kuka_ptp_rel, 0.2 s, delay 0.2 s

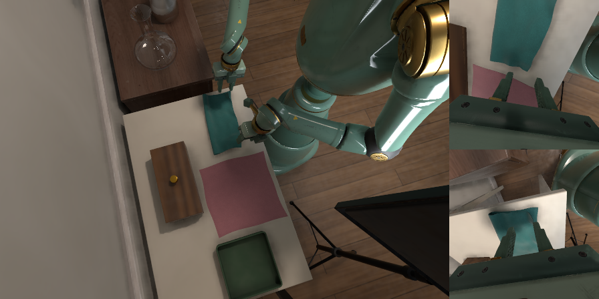R joints 60 6 -117 74 -137 51 -33, 364 14 886, 11 19 -98, -94 -29 -17, 36. L joints -19 14 -16 110 21 -85 -24, 282 228 896, 30 7 -95, -89 -33 -31, 44. Torso joints 553. Base. Camera 351 517 1738, 1 -28 -96, -100 -4 0

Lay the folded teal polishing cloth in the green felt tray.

R: PTP_REL {A1 1.04, A2 0.79, A3 -0.21, A4 1.59, A5 -0.03, A6 0.93, A7 0.12}
R: GRIP(39.9)
L: PTP_REL {A1 0.75, A2 -2.65, A3 1.38, A4 0.18, A5 0.24, A6 -2.86, A7 2.70}
L: GRIP(47.9)
